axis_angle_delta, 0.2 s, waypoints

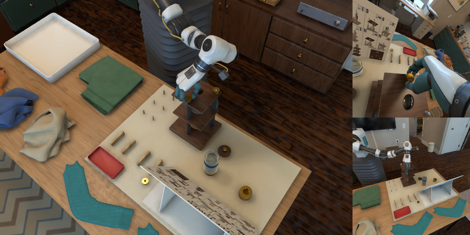R 593 -304 288, 1 0 -100, -11 -99 0, 19, tips 13 29 124, 24 63 125, 6 63 125, -10 43 56, -22 42 51. Base. Camera 1193 -683 1199, -50 27 -83, 51 86 -3

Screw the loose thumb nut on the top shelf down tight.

position: 0.0 0.0 0.0; rotation: -0.17 0.99 0.00 0.7; gripper: 0.4; thumb: 0.3 1.3 -0.3; index: -0.1 -0.5 -0.1; middle: 0.0 -0.5 -0.2; ring: 0.0 0.0 0.0; little: 0.0 0.0 0.0
base: 0.0 0.0 0.0
